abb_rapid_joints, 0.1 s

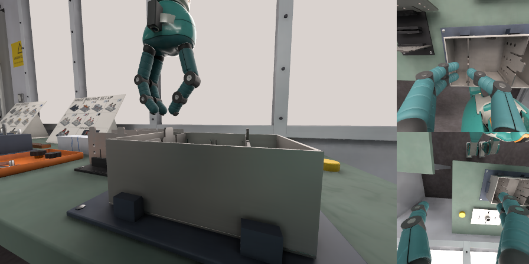R joints 5 134 68 109 -38 104 152, 317 -215 295, 0 0 -100, 0 100 0, 126, tips 0 -75 146, 12 74 147, -12 74 147. L joints 149 65 -96 119 -60 84 -23, 396 115 143, 0 7 -100, -21 -97 -7, 14, tips 0 16 145, 12 -15 146, -12 -15 146. Torso joints 378. Base. Head 11 4. Camera 184 17 116, 98 19 -8, 19 -98 0
T_ROB_R: MoveAbsJ [5.4,134.1,67.9,109.1,-38.2,104.5,151.8], vmax, fine, tool0;
T_ROB_R: g_MoveTo 126.1;
T_ROB_R: Set_thumb [0.0,-74.9,145.6];
T_ROB_R: Set_index [11.5,73.6,146.7];
T_ROB_R: Set_middle [-11.5,73.6,146.7];
T_ROB_L: MoveAbsJ [148.9,65.3,-96.5,119.1,-59.7,84.4,-23.5], vmax, fine, tool0;
T_ROB_L: g_MoveTo 14.3;
T_ROB_L: Set_thumb [0.0,16.3,144.8];
T_ROB_L: Set_index [11.5,-15.0,146.2];
T_ROB_L: Set_middle [-11.5,-15.1,146.3];
Set_torso [377.5];
Set_base [0.0,0.0,0.0];
Set_head [11.1,4.5];

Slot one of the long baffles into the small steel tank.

T_ROB_L: MoveAbsJ [147.1,67.9,-94.9,117.0,-60.7,87.0,-35.4], vmax, fine, tool0;
T_ROB_L: g_MoveTo 15.5;
T_ROB_L: Set_thumb [0.0,16.7,144.6];
T_ROB_L: Set_index [11.5,-15.4,146.3];
T_ROB_L: Set_middle [-11.5,-15.9,146.4];
